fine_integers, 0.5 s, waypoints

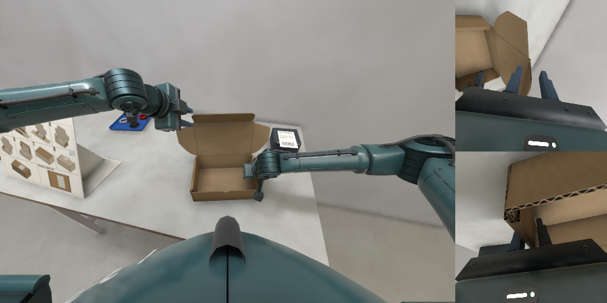R 475 -106 35, 48 2 -87, -4 100 1, 22. L 529 124 265, 66 -30 -69, 73 4 68, 35. Base. Head 0 45. Camera 111 0 529, 71 0 -71, 0 -100 0
47453,-10624,3515,-509,26346,207,2237,52901,12422,26450,17401,15972,3923,3518,0,0,0,-5,7846

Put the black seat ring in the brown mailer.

45884,-10603,10539,-530,26268,145,2821,52277,14752,26907,17399,15969,3940,3518,-1,9,4,-87,7820
